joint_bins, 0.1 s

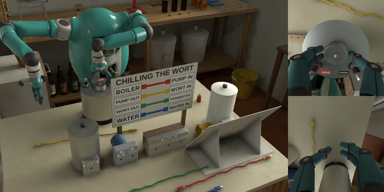R joints 79 98 -79 105 -78 77 18, 391 -453 973, 0 0 -100, -100 -9 0, 21, tips 0 -20 146, 12 19 147, -12 18 146. L joints 105 14 -76 76 -83 88 -8, 406 -127 1000, 0 0 -100, 0 -100 0, 63, tips 0 41 145, 12 -39 146, -12 -39 146. Torso joints 486. Base. Camera 1815 -509 1877, -76 35 -55, 40 91 2

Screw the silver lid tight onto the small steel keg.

128 128 128 128 128 128 128 43 128 128 128 128 128 128 128 128 128 129 128 126 128 129 127 168 129 128 128 128 128 128 128 128 128 128 128 128 128 128
